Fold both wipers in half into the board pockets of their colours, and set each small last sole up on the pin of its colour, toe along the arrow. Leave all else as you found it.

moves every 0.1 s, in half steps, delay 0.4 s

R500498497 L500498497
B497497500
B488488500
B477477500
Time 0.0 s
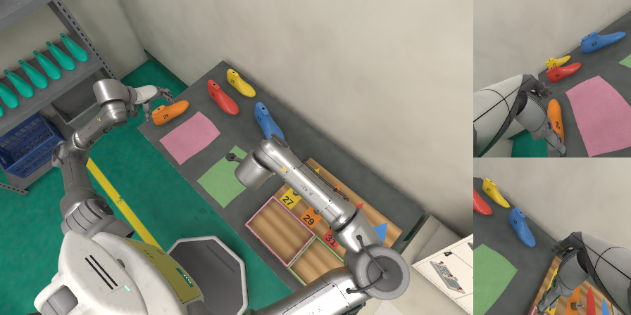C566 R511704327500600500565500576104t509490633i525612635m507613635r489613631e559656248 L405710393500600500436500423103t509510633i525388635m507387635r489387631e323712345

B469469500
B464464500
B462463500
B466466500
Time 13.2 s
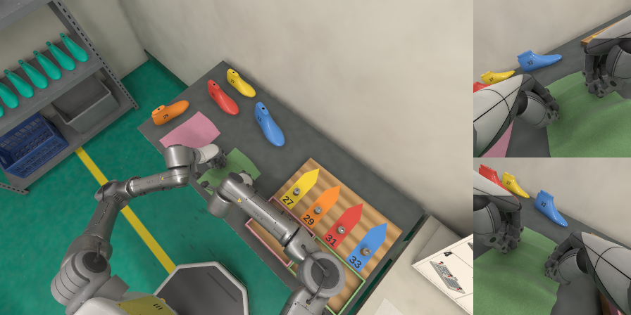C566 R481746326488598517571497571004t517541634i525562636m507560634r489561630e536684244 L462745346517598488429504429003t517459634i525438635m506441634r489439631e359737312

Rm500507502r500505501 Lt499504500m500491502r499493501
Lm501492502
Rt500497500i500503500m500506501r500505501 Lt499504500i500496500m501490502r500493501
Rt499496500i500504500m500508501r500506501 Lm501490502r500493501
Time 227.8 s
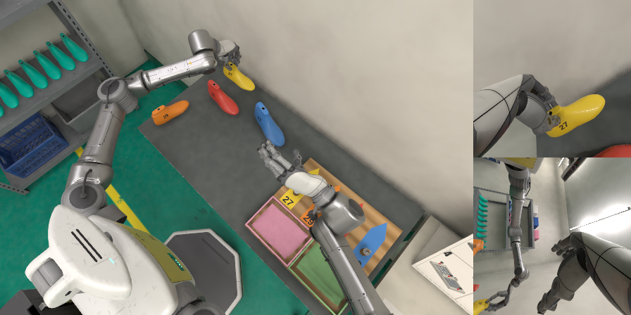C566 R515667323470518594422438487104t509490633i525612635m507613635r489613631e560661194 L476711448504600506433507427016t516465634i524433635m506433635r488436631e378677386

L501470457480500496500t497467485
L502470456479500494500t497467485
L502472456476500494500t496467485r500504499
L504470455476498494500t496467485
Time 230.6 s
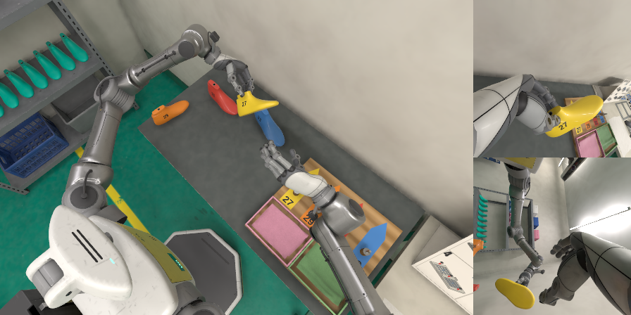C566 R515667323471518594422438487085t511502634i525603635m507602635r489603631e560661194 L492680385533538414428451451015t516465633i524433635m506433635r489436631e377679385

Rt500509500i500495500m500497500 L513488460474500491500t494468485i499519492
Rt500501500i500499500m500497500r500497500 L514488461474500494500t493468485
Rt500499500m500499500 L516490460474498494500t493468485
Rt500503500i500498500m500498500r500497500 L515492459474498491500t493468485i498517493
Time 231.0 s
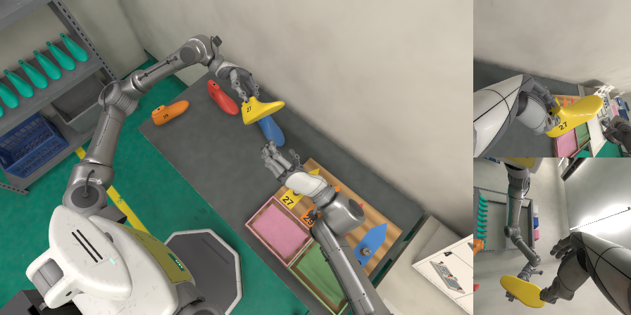C566 R515667323471518594422438487077t511506634i525599636m506599635r489599631e560661194 L496678376535518408426446461015t516464633i524433635m506433635r489436631e377685385

Rt500499500i500499500 L513492460475498492500t493467485
Rt500499500i500496500m500496500r500498500 L513490463479500494500t493467485e509518495
Rt500503500i500498500m500498500 L513490463486500496500t493468486i497516494e510510497
Rt500500499i501500500r500499500 L511492464492500497500t493468486
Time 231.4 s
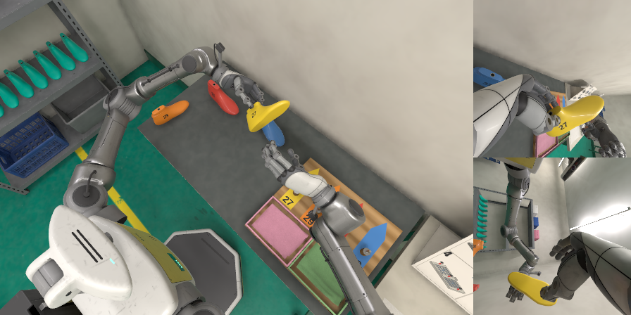C566 R515667323471518594422438487072t512509634i525597636m506597635r489597631e560661194 L499676369536500407423443470015t516465633i525434635m506433635r489436631e378689384

Rt500499500i501500500m500499500 L509494471t493468485
Rt500498500i500499500 L506492476t493468485
Rt500499500 L503492482t494466485i497518493m500511496
L501496489t494466485
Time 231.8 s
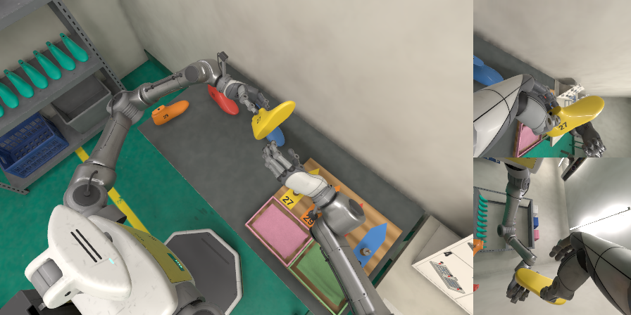C566 R515667323471518594422438487068t512509634i525594636m506594635r489594631e560660194 L502673361537485408421443478015t516465633i526434635m506433635r489436631e379693383

Lt494466485
L499498498t494466485m500510496
Lt494466485
Lt494466485
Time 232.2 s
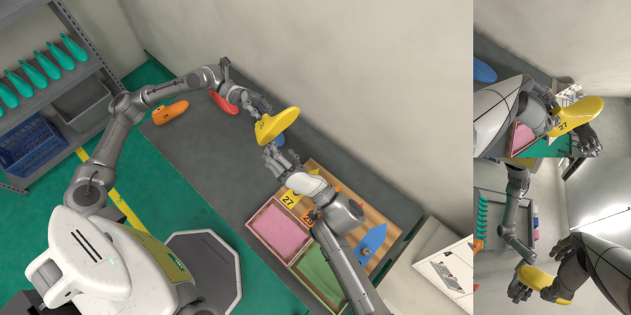C566 R515667323471518594422438487068t512509634i525593636m506593635r489594631e560660194 L504672356536483408421443479015t516464633i526434635m506433635r489436631e381694383

Lt494466485
Lt494466485
R496498498 Lt493466485
Lt493466485
Lt493466485
Lt493466485
Lt493466485
R497498500 Lt493466485
R489506515506502500500 Lt493466485
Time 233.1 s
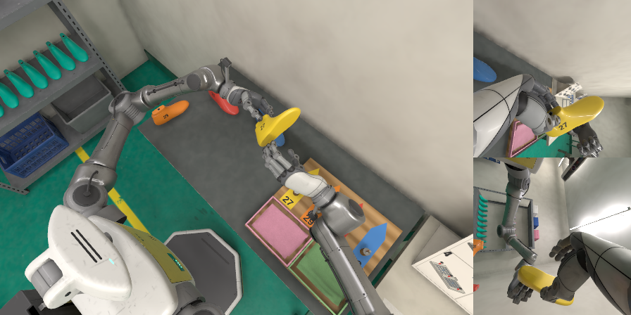C566 R515667323471518594422438487068t512509634i525593636m506593635r489594631e560660194 L505672355536483408421443479015t516465633i526434635m507433635r489436631e381694383

R477522538513506502500i500501500 Lt493466485
R473524552513508502500t500502500i500500499r500498500 Lt493466485
R479514555t500506500i500497500m500498500 Lt493466485
R483504548t500502500i500499500e506520556 Lt493466485
R486502539t500502500i500498500m500499500r500498500e503510547 Lt493466485
R488500526t500507500i500495500m500498500r500497500e500508537 Lt493466485
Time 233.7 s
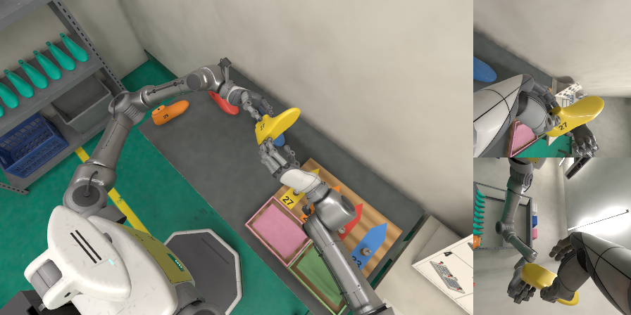C566 R512670330473511596423438486068t512509634i525593635m506593635r489593631e562668201 L505672355537483408421443479015t516465633i526434635m507433635r489436631e381694383

R492498518t500501500i500499500r500499500 Lt493466485
Rt500502500i500498500r500499500 Lt493466485
R497500503t499497500i500501500m500498500 Lt493466485i497518493
Lt493466485
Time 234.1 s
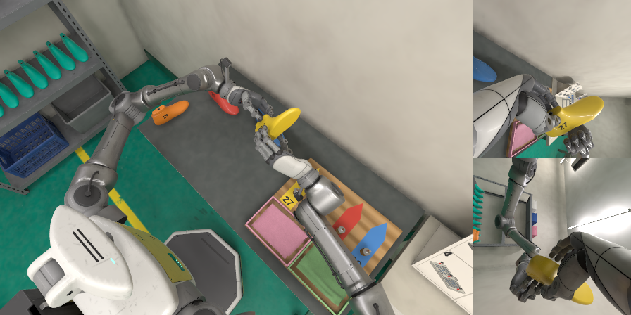C566 R509671340474511596423438486060t513514634i525590635m506592635r489591631e563671211 L505672355536483408420443479015t516465633i526434635m507433635r489436631e381693383

Rt500499500i500499500m500499500 Lt493466485
Rt501504500i500496500m500497500r500496500 L497496497t493466485
Ri500495500m500495500r500495500 Lt493466485
Rt501504500i500495500m500495500r500495500 Lt493466485
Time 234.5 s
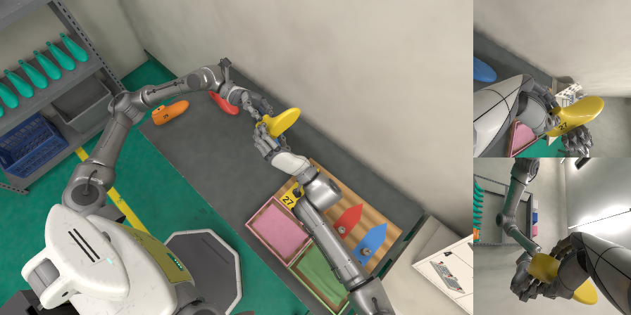C566 R509671341474511596423438486059t513514634i525589635m506589635r489590631e563672212 L505673355536483408421443479015t516465633i525434635m507433635r489436631e381693383

Rt501504500i500495500m500495500r500495500 Lt493466485
Ri500495500m500495500r500495500 Lt493466485
Rt501504500i500495500m500495500r500495500 Lt493466485
Rt501504500i500495500m500495500r500495500 Lt493466485
Ri500495500m500495500r500495500 Lt493466485
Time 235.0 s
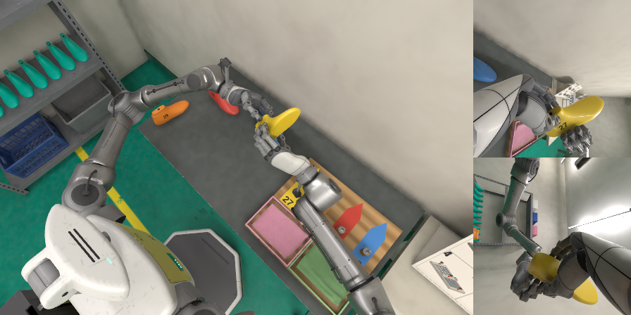C566 R509671341474511596423438486049t513518634i525583635m506584636r489585631e563672212 L505672355537483408421443479015t516465633i525434635m507433635r489436631e381693383

Rt500499500i500495500m500499500r499500500 Lt493466485
Rt500502500i500499500m500499500r500499500 Lt493466485i497519493
Rt501511498i500497499m500498499r500498500 Lt493467485
Rt502518496i499493498m500495498r500497499 Lt493466485
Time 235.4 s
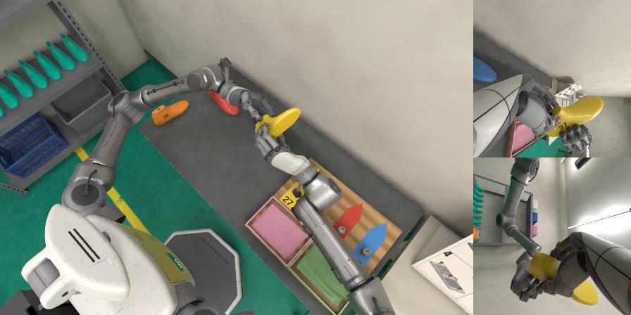C566 R509671341474511596423438486040t514522634i525577635m506578636r489579632e563672212 L505672355537483408421443479015t516465633i525434635m507433635r489436631e381693383

Rt501515497 Lt493466485
Rt501514497i499492498m500494498r500497499 Lt493467485
Rt501514498 Lt493467485
Rt501514498r500498500 Lt493467485m500511495
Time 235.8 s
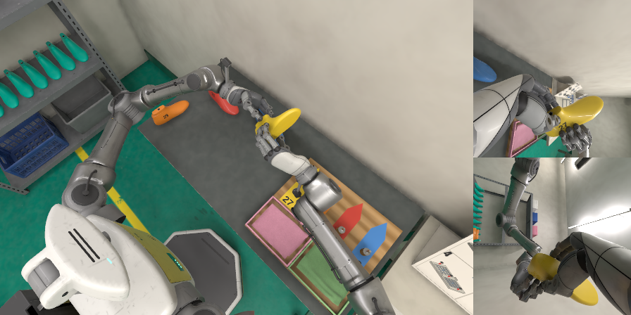C566 R509671341474511596422438486037t514523634i525576635m506578635r489579632e563672212 L505672355537483408421443479014t516465633i525434635m507433635r489436631e381693383

Rt501514497m500495499 Lt496468487i497518493m500510496
Rt501514497 Lt496484495i499509497m500505498r500502499
Rt501514497r500497499 Lt500500499i501500500m499500500r500499500
Rt501514497 Lt500500499i500499500m499499500
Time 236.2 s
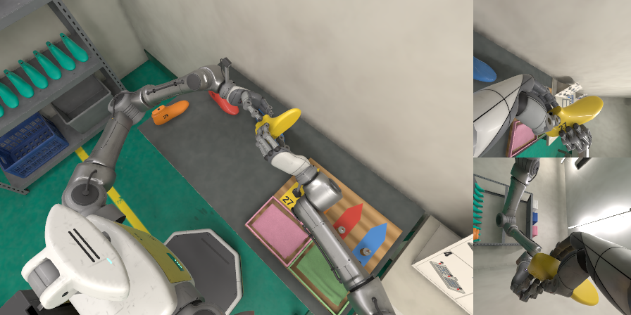C566 R509671341474511596422438486037t514523634i525575635m506577635r489578631e563672212 L505672355537483408421443479014t516465633i525434635m507433635r489436631e381693383

Rt501514497 Lt500500499r500499500
Rt501515497r500498500 Li499499500m500499500r500499500
Rt501515497r500499500 Lt500501500i500499500m500498500r500498500
Rt501515497 Lt499506501i500495500m500495500r500494500
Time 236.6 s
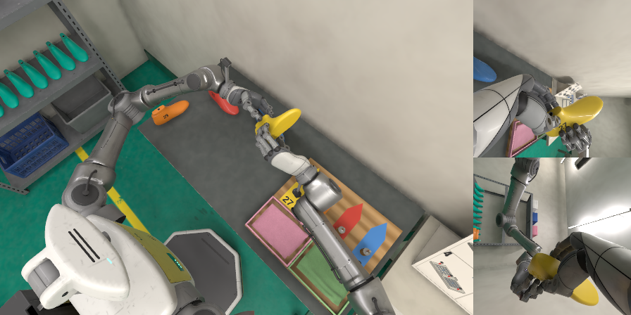C566 R509671341474511596423438486037t514523634i525575635m506577635r488578631e563672212 L505672355537483408421443479018t516467633i526433635m507432635r489435631e381693383

Rt501515497r500498500 Lt498509501i500491500m500490500r500489500
Rt501515497 Lt498509501i500490500r500489500
Rt501515497 Li500494500m500495500
Rt501515497r500497499 Li500498500m500499500
Rt501515497 Lt500499500i500501500m500501500r500500501
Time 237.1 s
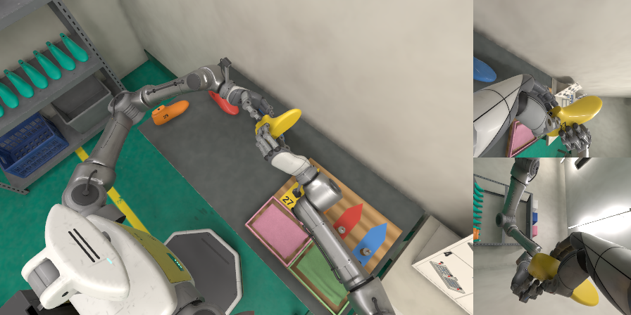C566 R509671341474511596423438486037t514523634i525575635m506577635r488578631e563672212 L505672355536483408420443479022t516468633i525430635m507429635r489432631e381693383

Rt501515497 L495500507t500503500i500498500m500498500r500497500
Rt501515497r500498500 L488502520t500501500i500501500m500501500r499500500
Rt501515497 L485504531t499504500i500497500m500497500r500497500
Rt501515497 L481504537t500501500i499500500m499500500r500501500
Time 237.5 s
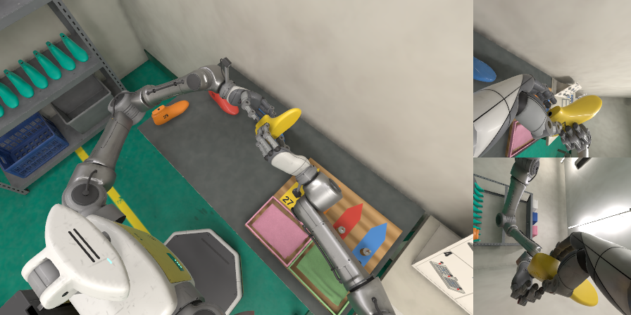C566 R509671341474511596423438486037t514523634i525575635m506577635r488578631e563672212 L505672355536483408420443479039t514477634i525421635m507421635r489421631e381693383

Rt500515497 L481506540t499503500i500496500m500496500r500497500
Rt500515497 L481506540t500503500i500497500m500497500r500497500
Rt500515497 L486504527
Rt500515497 L493500511
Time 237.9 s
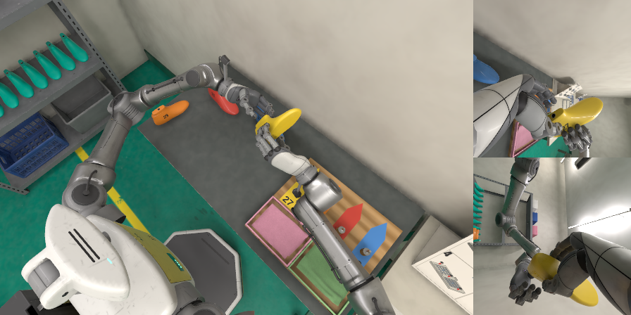C566 R509671341474511596423438486037t514523634i525575635m506577635r488578632e563672212 L503673360537483409420443479043t514479634i525420636m507420635r488419631e379694383

Rt500515497 Lr500499500
Rt500515497
Rt500515497 L497498497
R499498496t500515497 L494498500501498502500
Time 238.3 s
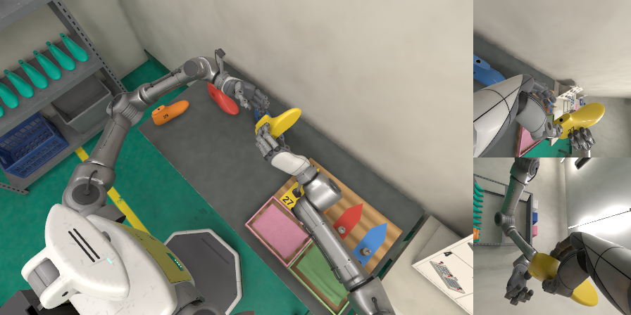C566 R509671341474511596423438486037t514523634i525575635m506577635r488578632e563672212 L500675368537483408420443479048t513482634i525417636m506417635r489417631e378695383

R500498494497500500500t500515497 L488498502503498503500
R503498492492502499500t500515497 L478498508504496507500
R508500488487502498500t500517497i499492499r501497499 L467500517508492512500
R510502484483504499500t501519496i499491499m500494499 L457500521511490517500
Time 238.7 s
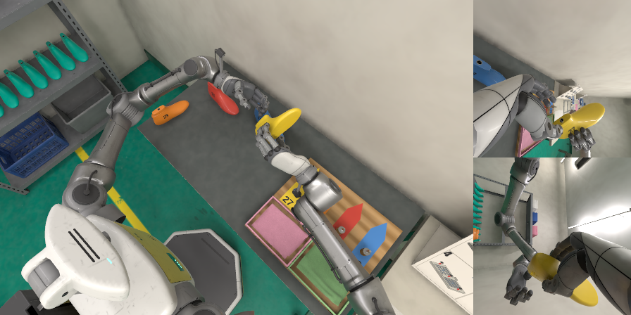C566 R509671341474511596423438486037t514523634i525575635m506577635r488578632e563672212 L499675368537483408421443479049t513482634i525417636m506417635r489416631e378695383

R513502481480504498500t501521495i499490498 L450500524513490518500
R514504480477504498500t501521495m500494498 L447500527514490520500
R514506480477504498500t501521495 L447500527513488521500t500499500r500501500
R516506481477506498500t501521495 L447500527513488521500
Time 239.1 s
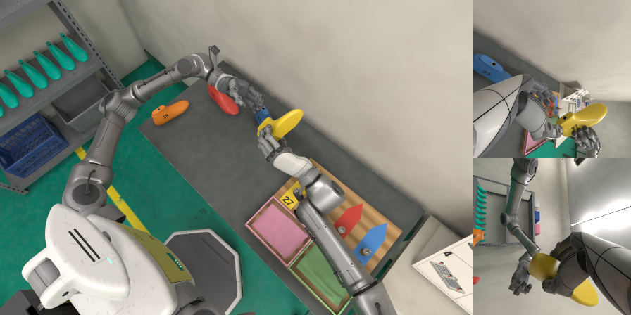C566 R511673339476520595422438493037t514523634i525575636m506577635r489578631e563668208 L493675372543492410427438471049t513482634i525417636m506417635r489416631e370689384

R516504481477506498500t501521495 L447500527514490520500
R514504480478504495500t501521495 L448500526514490520500
R514504480478504495500t501521495 L448500526513488521500i500501500m500501500
R516506481477504498500t501521495 L448500526513488521500
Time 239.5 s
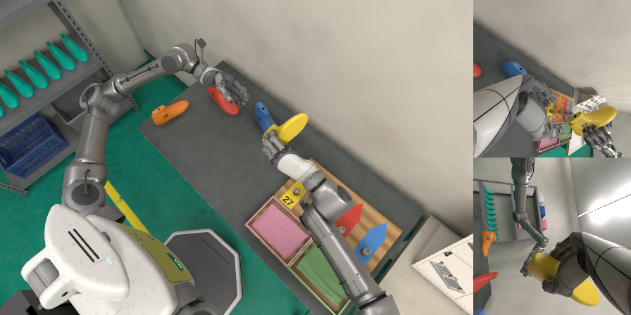C566 R515675335480536591421439507037t514523634i525575635m507576635r489578631e562659203 L482676378551507414441431459049t513482634i525417636m506417635r489416631e358680383

R514506483477504498500t501521495 L449502523513490521500
R514508485477504498500t501521495 L449504520515490521500
R515510487479504497500t501521495 L449506517515488521500
R512512487479504497500t501521495 L451508513514488522500
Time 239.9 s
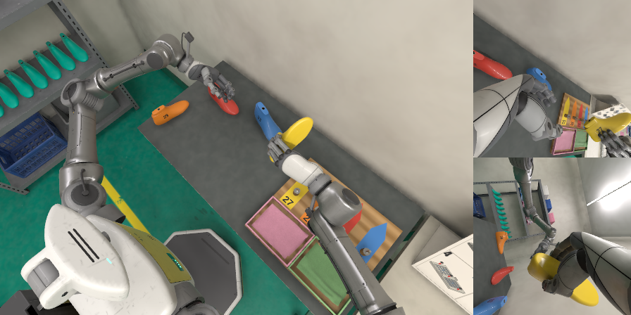C566 R518677331483550585421442519037t514523634i525575635m507576635r489578631e560652200 L472677384556522420454427448048t513481634i525417636m506417635r489417631e351673382

R511512488479504497500t501521495 L451510513514488522500
R512512490479504497500t501521495 L451510513514488522500
R511512491477504498500t501521495 L452512512514488522500
R511514491477504498500t501521495 L452512512514488522500
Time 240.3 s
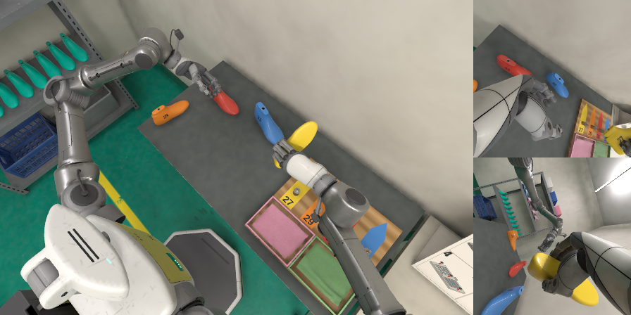C566 R522681327487565575421448532037t514523634i525575635m507576635r489578631e557641199 L460680389558541429474427436047t513481634i525417636m506417635r489417631e341664378

R512514490479506497500t501521495 L452510512514488522500
R512514490480506498500t501521495 L451510510515488524500
R512512490480504498500t501521495 L451512510517488523500
R512514490479504497500t501521495 L452514512514488522500t500499500r500501500
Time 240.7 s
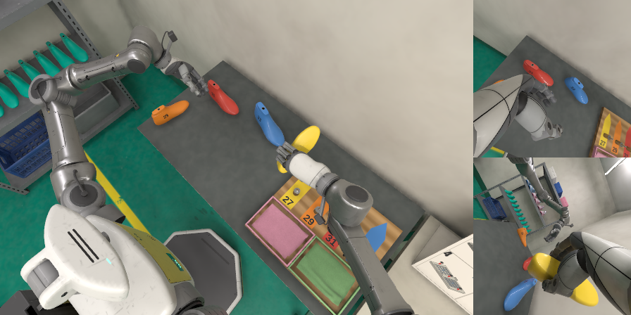C566 R525685325490577563421456542037t514523634i525575635m507576635r489578631e555634201 L449684393556557440492432427047t513481634i525417636m506417635r489417631e335659375

R512514490479504497500t500515497i500494498m500496499r499498500e485480523 L452514512514488522500
R511514491479504497500t500515497e490488522 L454512511514488522500e495494494
R512514492479504497500t500515497e494488524 L455512512514488522500
R511512491479504497500t500517497i499492499r500497499e496486527 L457510511514488522500
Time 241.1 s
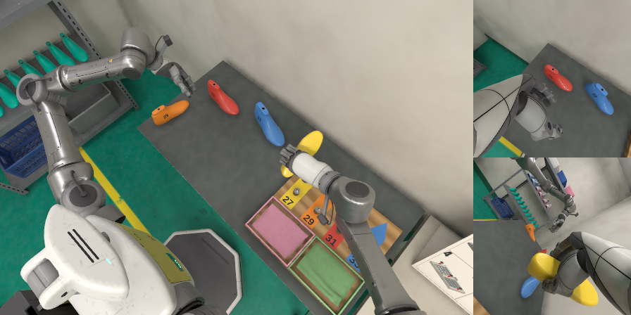C566 R528689323493585552422463550037t514523634i525575635m507576635r489578631e553629203 L439687396551571451509439421047t513481634i525417636m506417635r489417631e332656373

R511516491477504498500t500515497i499493499e496490527 L455514509514488522500
R513516491479506500500t500515497e496492527 L454514511514488522500i500501500m500501500
R512514492480506498500t500515497e498494528 L452514512514486522500
R512514492479504497500t500515497e499496527 L454514511514488522500
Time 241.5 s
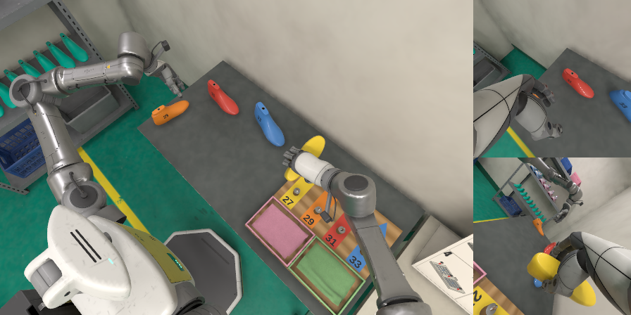C566 R531693321496592538423473558037t514523634i525575635m507577636r488578632e551625207 L429690400542583464526450417047t513481634i525417636m506417635r489417631e329654371

R512516490479504497500t500515497e499498530 L454514511515488524500
R511516491480504498500t500515497e499498530 L457516511514488522500
R510514494483504499500t500515497e499498530 L461516510513488521500
R508516494486502499500t500515497e501502526 L467520507510490518500
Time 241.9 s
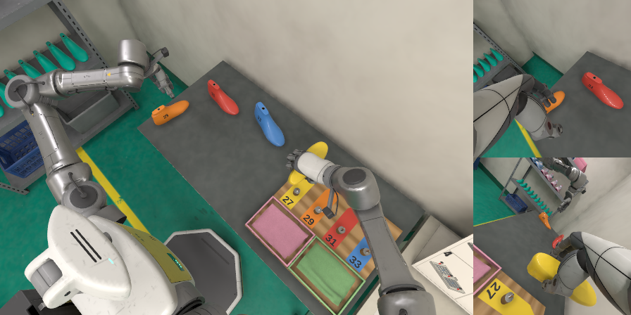C566 R534697319499597523426484565037t514523634i525575635m507577636r488578631e550623212 L418694403531592477541465416046t513481634i525418636m506418635r489417631e328653369

R506518495490502498500t500515497e504508520 L473524505509492513500
R502518496493502498500t500515497e506512516 L479526503506494510500
R500518497t500515497e506514513 L483528501505496509500
R499516498497500500500t500515497e508516512 L484530500504496507500t500499500r500501500
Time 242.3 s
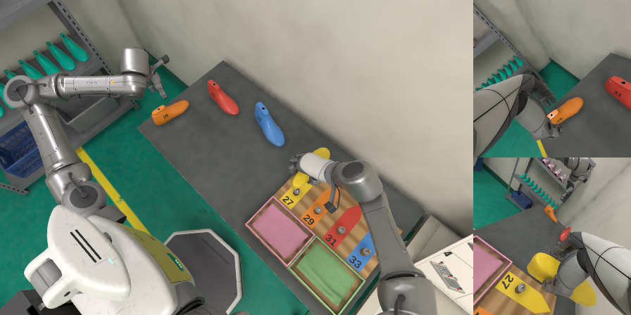C566 R536702317500600508427494568037t514523634i525575635m507577636r488578631e550622217 L408698406517598488553481418046t513481634i525418636m506418635r489417631e327653369

R499516498497500500500t500515497r501497499e509518511 L484528500505496506500
R499518498497500500500t500515497e508516509 L483528501505496506500
R497518497t500515497e508516509 L483528501504496507500i500501500
R499516498499502498500t500515497r500498500e508518509 L484528500504496507500m500501500
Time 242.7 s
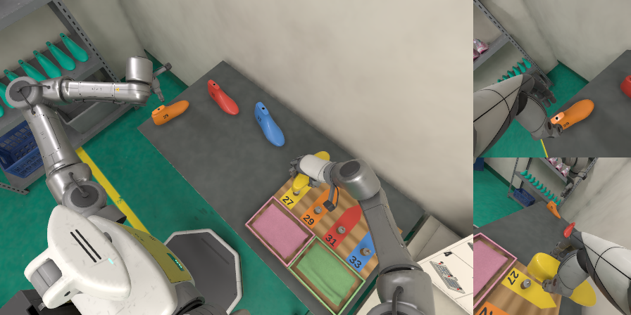C566 R537707317501600503428498569037t514523634i525575635m507577636r488578631e551624220 L404704408510599493558489419046t513481634i525418636m506418635r489417631e326655369

R500518497496502498500t500515497e506518510 L484528500505496506500
R499516498t500515497e506518510 L484524500505496506500
R499514498499500498500t500515497r500497499e508516509 L487520500504498505500
R499510498t500515497e505512509 L490516501504498505500
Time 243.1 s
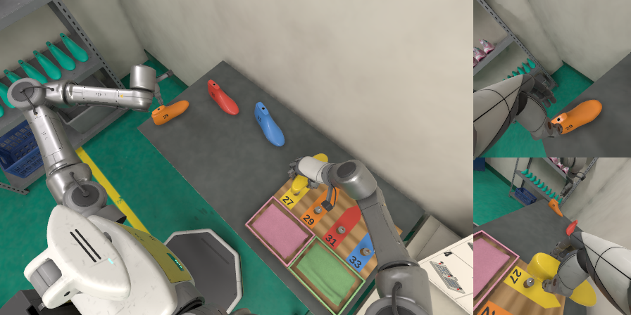C566 R537712317501600501428500570037t514523634i525575635m507577636r489578631e553629221 L400712409504600497561495421045t514480634i525419636m506419635r489418631e326657369

R500504497500500500500t500515497e502508509 L493510498
R500502497t500515497e501506507 L496506498
R499498498500500500500t500515497e501504507
Rt500515497
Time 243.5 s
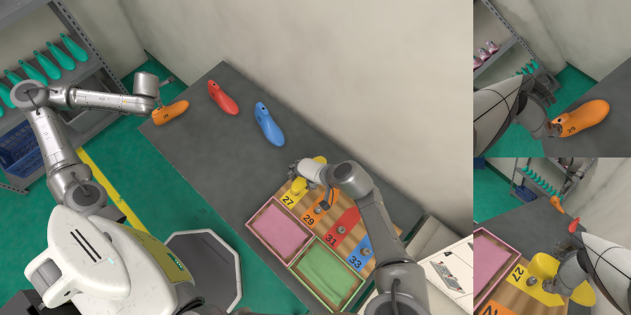C566 R537715317502600499429502570037t514523634i525575635m507577636r489578632e554631222 L397717409501600500563499422044t514480634i525419636m506419635r489418631e326659369

Rt500515497
Rt500515497
Rt500515497
Rt500515497
